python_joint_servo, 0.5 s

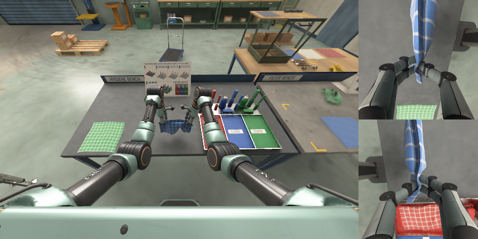R joints 39 -14 61 5 -101 10, 595 -56 148, -4 27 -96, 100 -1 -5, 0, tips 0 -9 145, 12 8 145, -12 8 145. L joints 40 -14 61 -5 -103 8, 596 98 146, -5 -9 -99, -100 0 5, 0, tips 0 7 144, 12 -8 145, -12 -7 145. Torso joints 860. Base. Head 0 52. Camera 130 0 774, 61 0 -79, 0 -100 0
right.servo_j([0.678, -0.239, 1.070, 0.093, -1.759, 0.182])
right.gripper.move(0.000)
right.move_thumb(0.000, -0.009, 0.145)
right.move_index(0.012, 0.008, 0.145)
right.move_middle(-0.012, 0.008, 0.145)
left.servo_j([0.694, -0.239, 1.060, -0.085, -1.803, 0.146])
left.gripper.move(0.000)
left.move_thumb(0.000, 0.007, 0.144)
left.move_index(0.012, -0.008, 0.145)
left.move_middle(-0.012, -0.007, 0.145)
torso.move(0.860)
base.move(0.000, 0.000, 0.000)
head.move(-0.001, 0.908)

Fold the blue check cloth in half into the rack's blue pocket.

right.servo_j([0.677, -0.239, 1.072, 0.096, -1.761, 0.184])
right.move_thumb(0.000, -0.004, 0.143)
right.move_index(0.012, 0.003, 0.143)
right.move_middle(-0.012, 0.003, 0.143)
left.servo_j([0.698, -0.238, 1.060, -0.086, -1.808, 0.145])
left.move_thumb(0.000, 0.004, 0.143)
left.move_index(0.012, -0.003, 0.143)
left.move_middle(-0.012, -0.003, 0.143)
base.move(0.000, 0.000, -0.001)
head.move(-0.001, 0.910)
